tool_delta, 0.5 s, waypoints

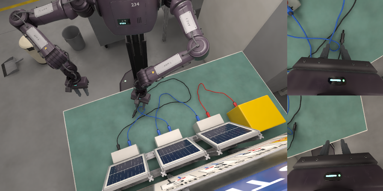R -406 891 385, 2 97 -26, -100 0 -7, 36. L -81 1018 343, -11 94 -33, -94 2 34, 36. Base. Camera 1092, -5 92 38, 100 6 0

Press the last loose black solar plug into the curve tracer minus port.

R500499500 L506532522499501502500
